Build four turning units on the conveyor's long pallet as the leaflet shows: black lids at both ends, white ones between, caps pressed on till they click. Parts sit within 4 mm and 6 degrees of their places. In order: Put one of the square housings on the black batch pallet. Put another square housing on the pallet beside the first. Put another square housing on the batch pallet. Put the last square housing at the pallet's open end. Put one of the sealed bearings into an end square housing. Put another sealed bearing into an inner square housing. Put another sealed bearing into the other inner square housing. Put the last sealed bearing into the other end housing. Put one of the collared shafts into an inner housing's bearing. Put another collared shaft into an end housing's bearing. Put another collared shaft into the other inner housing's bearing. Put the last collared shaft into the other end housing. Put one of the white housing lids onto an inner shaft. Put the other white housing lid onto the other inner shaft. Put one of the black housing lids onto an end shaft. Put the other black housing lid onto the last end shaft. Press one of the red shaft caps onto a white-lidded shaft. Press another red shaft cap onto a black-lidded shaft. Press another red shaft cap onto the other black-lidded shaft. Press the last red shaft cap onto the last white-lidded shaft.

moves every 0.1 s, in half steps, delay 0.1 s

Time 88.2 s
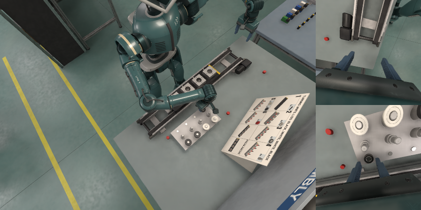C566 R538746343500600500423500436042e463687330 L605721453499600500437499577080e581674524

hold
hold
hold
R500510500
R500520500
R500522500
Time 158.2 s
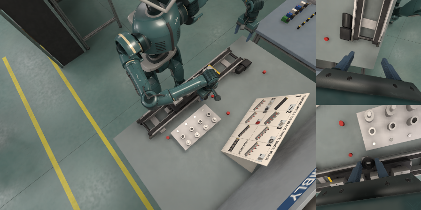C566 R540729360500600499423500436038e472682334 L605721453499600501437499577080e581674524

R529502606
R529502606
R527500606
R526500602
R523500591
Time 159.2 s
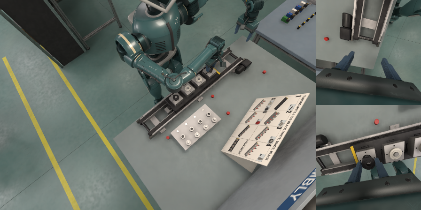C566 R552730405500600499423500436038e496683355 L605721453499600500437499577080e581674524

R500500500
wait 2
R502506500
R502512500
R502514500
R500514500
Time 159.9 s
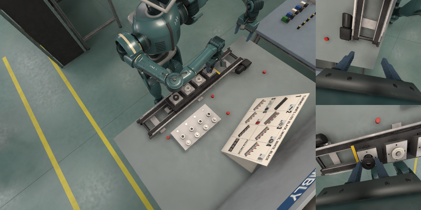C566 R553732405500600500423500436038e496684355 L605721453499600500437499577080e581674524

R500516498495500493500
R500518498489500489500
R500514500489500493500
R500510500494500497500
R500506502
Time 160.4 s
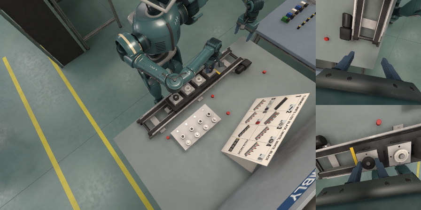C566 R553736405505600493423500436038e496684355 L605721453499600500437499577080e581674524

R498504504
R498504504507500505500
R500506500513500510500
R502504500511500509500
hold
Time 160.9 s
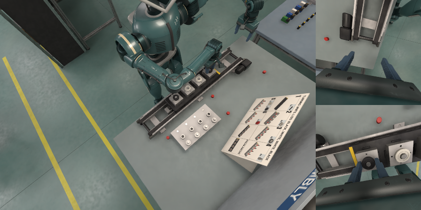C566 R553737405501600499423500436038e496686355 L605721453499600500437499577080e581674524

R500500500
R500500500
hold
hold
R500500500500500500514
R500500500500500500511
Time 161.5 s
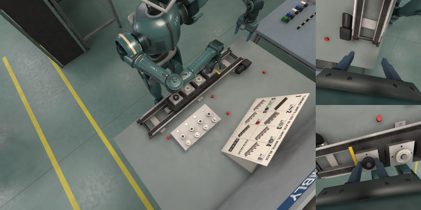C566 R553737405500600500423500436040e496686355 L605721453499600500437499577080e581674524

hold
hold
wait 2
R501482494
R502466482
R508464455
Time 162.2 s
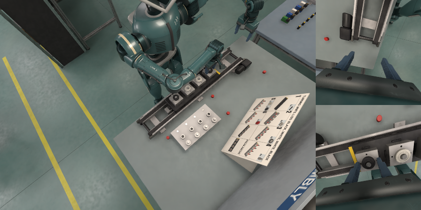C566 R553735404500600500423500436049e495684354 L605721453499600500437499577080e581674524

R511472427
R511486409
R510506406
R511536413
R511566429
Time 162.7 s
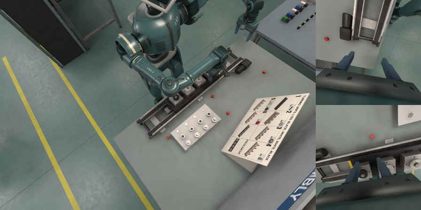C566 R555731384500600500423500436049e489683346 L605721453499600500437499577080e581674524

R506584448
R502588466
R503582478
R504566484
R503546490
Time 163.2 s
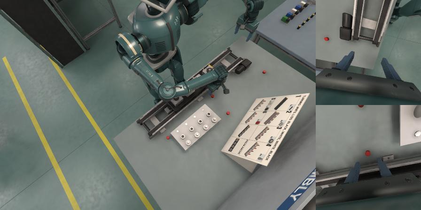C566 R557753373500600500423500436049e486692346 L605721453499600500437499577080e581674524

R503528494
R502514496
R500504498
hold
hold
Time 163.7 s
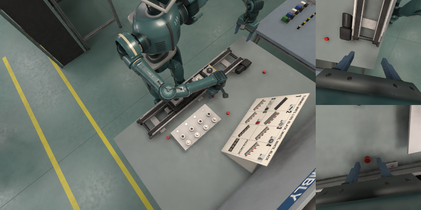C566 R557758371500600500423500436049e486694347 L605721453499600500437499577080e581674524

hold
R504514502500500500483
R507528505
R505532507
R501524504
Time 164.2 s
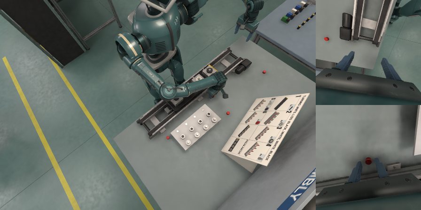C566 R558763372500600500423500436032e487696349 L605721453499600500437499577080e581674524

R500514502
hold
hold
hold
R500500500500500500477
hold
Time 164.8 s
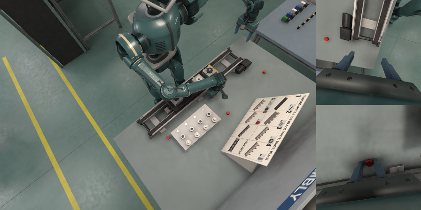C566 R558764372500600500423500436031e487697349 L605721453499600500437499577080e581674524

hold
hold
hold
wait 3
R500480498
R502458498
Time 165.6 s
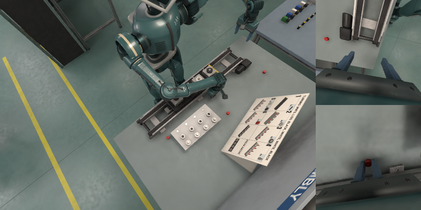C566 R558764372500600500423500436019e487696349 L605721453499600500437499577080e581674524

R502432500
R500414504
R496400500
R488400499
R464416502
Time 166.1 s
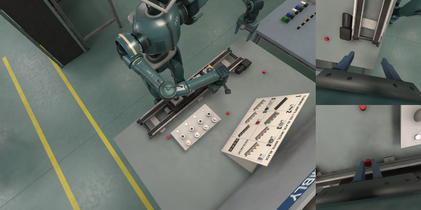C566 R558743372500600500423500436019e486685345 L605721453499600500437499577080e581674524

R435438504
R411466505e437502452
R397488505e429512453
R394498507
R398498508
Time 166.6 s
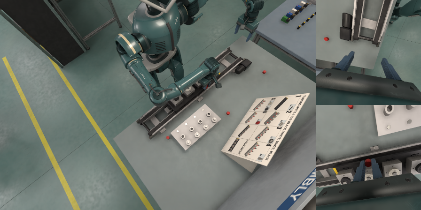C566 R537731373501600499423500436019e471684333 L605721453499600500437499577080e581674524

R410498507
R427498505
R449498504
R468498502
R484500502
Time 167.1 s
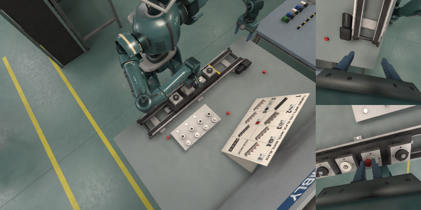C566 R518730375500600500423500436019e459684328 L605721453499600500437499577080e581674524

hold
hold
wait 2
R498502502
R494504501
R496510501
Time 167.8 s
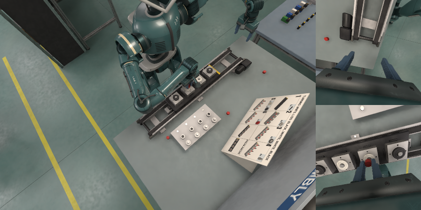C566 R516730375500600500423500436019e458685328 L605721453499600500437499577080e581674524

R498512502
R500512500
R500512498
R500512498
R500512500
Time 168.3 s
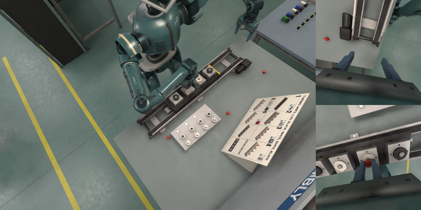C566 R516733375500600500423500436019e457686328 L605721453499600500437499577080e581674524

R500512502
R500512502
hold
hold
hold
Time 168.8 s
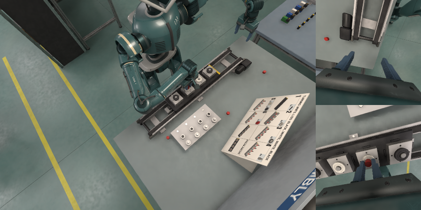C566 R516735375500600499423500436019e457687328 L605721453500600500437499577080e581674524

R500502500
R500496500
R500494500
R500492500
hold
hold
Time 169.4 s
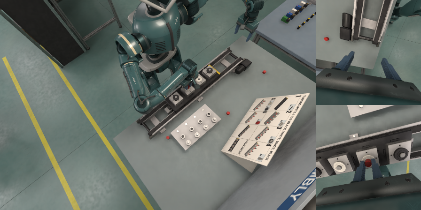C566 R516734375500600500423500436019e457686328 L605721453499600500437499577080e581674524

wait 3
R500506500
R500510500
R500508500
hold
hold
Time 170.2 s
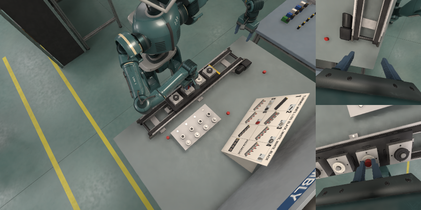C566 R516735375500600500423500436019e457687328 L605721453500600500437499577080e581674524

R500504500500500500514
R500504500500500500513
hold
hold
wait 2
R500480500
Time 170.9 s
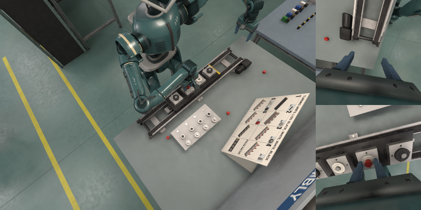C566 R516735375500600500423500436032e457687328 L605721453499600500437499577080e581674524

R500460496
R491452477500492500500
R480458451500482500500
R467484427500472500500
R458512412500468500500
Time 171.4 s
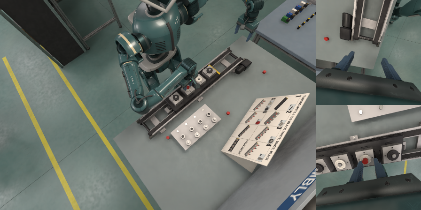C566 R513726369500600500429500430032e449682325 L605721453499600500437499577080e581674524

R455528406500466500500
R457530404500464500500
R459532408500464500500
R460530412500464500500
R458530412498464500500
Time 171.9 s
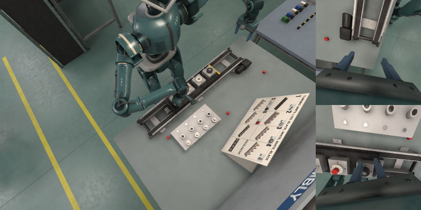C566 R501733344501600500455501411032e427683324 L605721453499600500437499577080e581674524

R456528412498464500500
R456526416500464500500
R456526416500464500500
R456528414498466500500
R458528416498470500500
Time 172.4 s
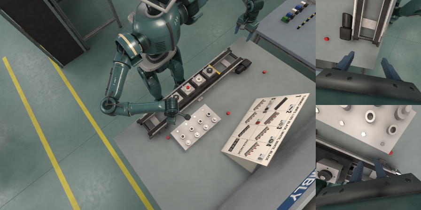C566 R489740321501600500486501401032e414683327 L605721453499600500437499577080e581674524

R466528429500478500500
R473530440500488500500
R483526458
R489520472498498500500
R494510487
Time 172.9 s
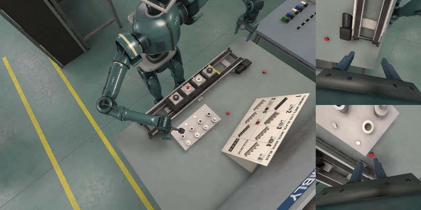C566 R481748305501600500500500400032e411684328 L605721453499600500437499577080e581674524

hold
hold
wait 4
R502500500
Re502494498
hold
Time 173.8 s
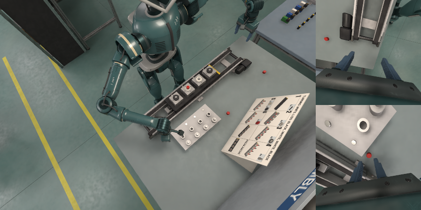C566 R481749304501600500500500400032e411684328 L605721453499600500437499577080e581674524

hold
hold
R498516498
R497532496
R497542496
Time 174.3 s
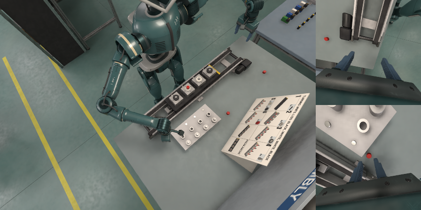C566 R481751303501600500500500400032e411685328 L605721453499600500437499577080e581674524

R498542498
R498542498
R498542498
R500536498
R500528500
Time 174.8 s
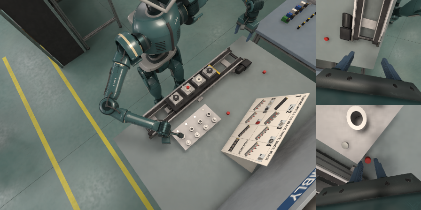C566 R480762303500600500500500400032e413689328 L605721453499600500437499577080e581674524

R500516500
hold
hold
hold
R500500500500500500477
hold
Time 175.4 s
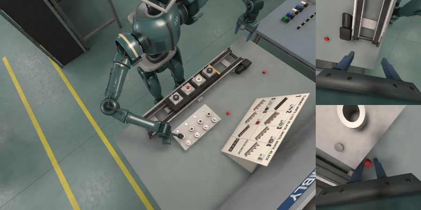C566 R480765303501600500500500400031e413690328 L605721453499600500437499577080e581674524

hold
hold
hold
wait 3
R500478500
R500452500
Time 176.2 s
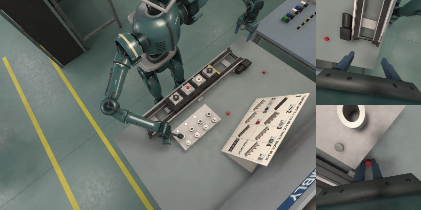C566 R480765303501600500500500400019e413689328 L605721453499600500437499577080e581674524

R500424500
R502408502
R503402512
R505408529
R513434556
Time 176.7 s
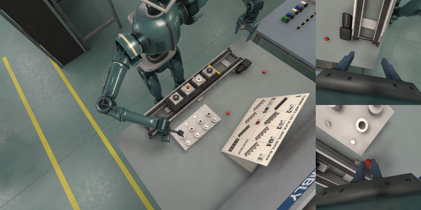C566 R481742304501600499500499400019e409682328 L605721453499600500437499577080e581674524

R524460584e504484497
R530476598
R528482600
R528488602
R527490606
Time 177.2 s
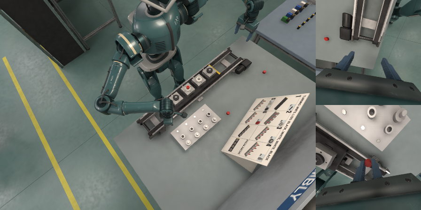C566 R487733327501600499500499400019e413680327 L605721453499600500437499577080e581674524

R527492606
R527492604
R525492590
R525492574e559498493
R518494551
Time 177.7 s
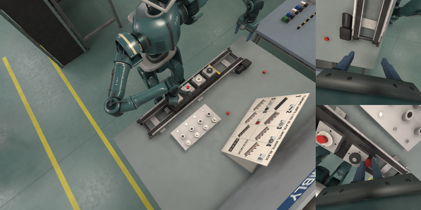C566 R494731354501600499500499400019e427682324 L605721453499600501437499577080e581674524

R510494531
R504498517
hold
R500500500
hold
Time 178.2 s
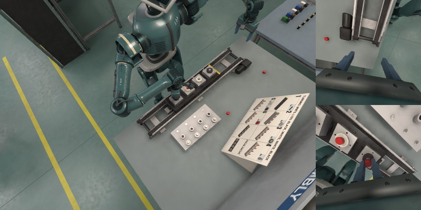C566 R497730360501600500500500400019e431681324 L605721453499600500437499577080e581674524

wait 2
R498510500
R496520500
R496520501
R498514502
R498514502
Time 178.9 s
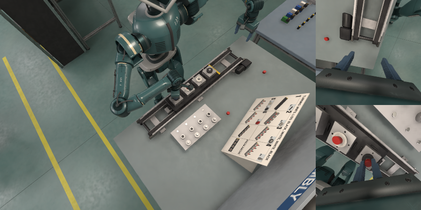C566 R496733360501600500500500400019e430683324 L605721453499600500437499577080e581674524

R498514500
R498512500
R500510500
R498510500
hold
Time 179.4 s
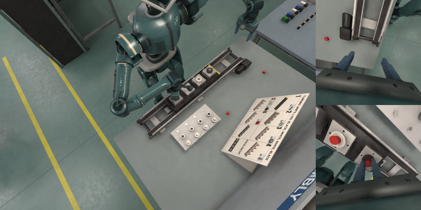C566 R496735360501600500500500400019e429684324 L605721453500600500437499577080e581674524

hold
R500502498
R500496498
R500492498
R500492500
hold
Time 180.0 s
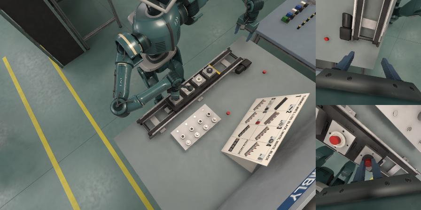C566 R496734360501600500500500400019e429683324 L605721453499600500437499577080e581674524

R500498500
hold
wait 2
R500506500
R500510498
hold
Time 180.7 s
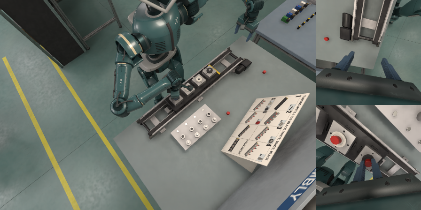C566 R496734360501600500500500400019e429684324 L605721453499600500437499577080e581674524

hold
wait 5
R498502498500500502515
R498502498500500502513
R500502500500500500500
hold
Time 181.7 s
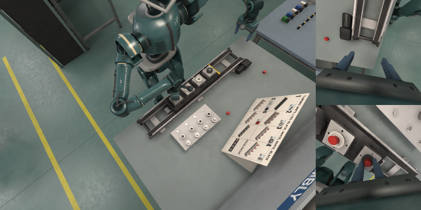C566 R495735359500600500500500400032e429684324 L605721453499600500437499577080e581674524

hold
hold
hold
R500480502 L514510488500500500460
R496462500 L527522475500500500460
R478454483 L543538461500500500460
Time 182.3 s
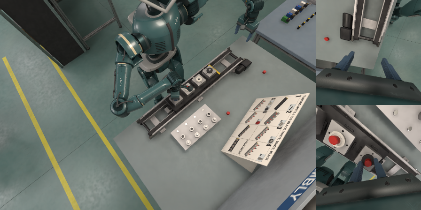C566 R495732360500600500500500400032e429682324 L607723452499600500437499577073e584673522

R454454466 L555550448500500500464
R432468449 L562556441
R423486440 L564556437
R419494440 L562556435e538484418
R419494440 L562554435e535486414
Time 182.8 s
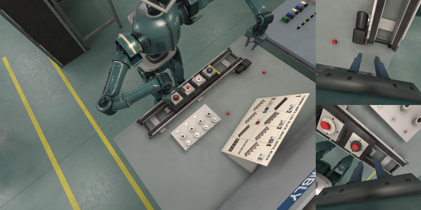C566 R480724348501600500500500400032e405677329 L622736437499600501437498577032e595668503

R419492440 L566554438
R419490440 L566558440
R417490437 L568558438
R419492440 L566554438
R419494440 L555544448
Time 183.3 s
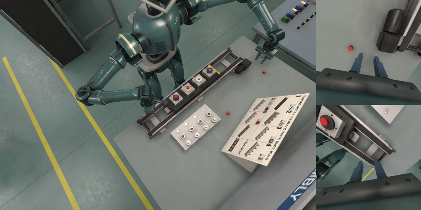C566 R458722332501600500500500400032e382673343 L639751421499600501437498577032e600672477

R421496440 L543536459
R430496449 L532524470
R443498459 L521516478
R459498471 L511508489
R474498483 L504502497
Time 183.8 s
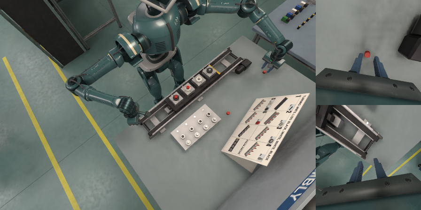C566 R440721319501600500500500400032e373670353 L648759412499600501437499577032e600678463

R489498493
R496500498
hold
hold
hold
L500516504
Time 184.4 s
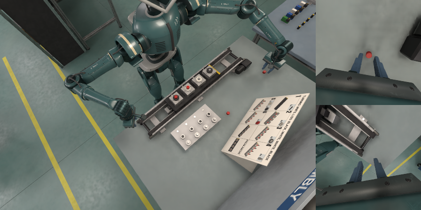C566 R437721317500600500500500400032e373670354 L648759412499600501437499577032e600678463

L499532506
L498534504
L500524502
L500514500
hold
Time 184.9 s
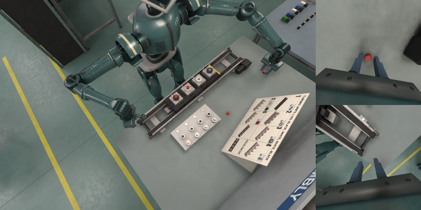C566 R437721317500600500500500400032e373670354 L648765413499600501437499577032e599682462

L500500500
hold
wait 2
L500500500500500500476
hold
hold
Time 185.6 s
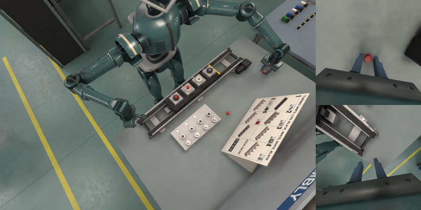C566 R437721317500600500500500400032e373670354 L648766412499600500437499577021e599682462

hold
hold
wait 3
L500480500
L500456498
L502428500
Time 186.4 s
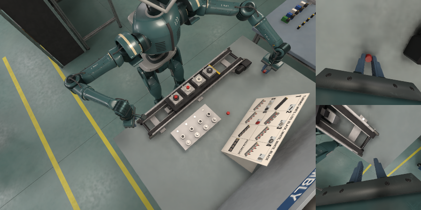C566 R437721317500600500500500400032e373670354 L648761412500600500437499578019e600679463

L498410502
Re500500500 L476412501e504446537
L450426498
L418448494
L394470491
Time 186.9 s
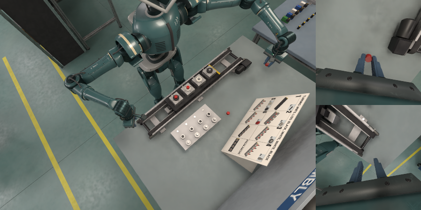C566 R437721317500600500500500400032e373670354 L638741412500600500437500577019e600667475

L390484492
L392486497
L394486495
L397484489
L397484485e499484496
